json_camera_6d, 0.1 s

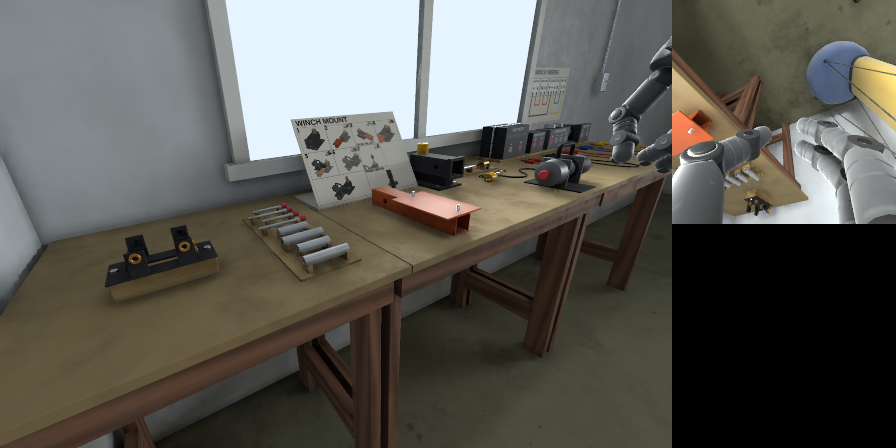R 438 -104 434, -32 90 29, 3 31 -95, 29, tips 0 -27 177, 15 25 178, -15 25 178. Camera 311, -5 -93 -37
{"arm": {"position": [0.438, -0.104, 0.434], "rotation": [0.947, 0.295, 0.123, 0.025, 0.315, -0.949], "gripper": 0.029, "thumb": [0.000, -0.027, 0.177], "index": [0.015, 0.025, 0.178], "middle": [-0.015, 0.025, 0.178]}}

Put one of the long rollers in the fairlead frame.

{"arm": {"position": [0.439, -0.098, 0.430], "rotation": [0.943, 0.313, 0.111, 0.008, 0.311, -0.950], "gripper": 0.029, "thumb": [0.000, -0.027, 0.177], "index": [0.015, 0.025, 0.178], "middle": [-0.015, 0.025, 0.178]}}
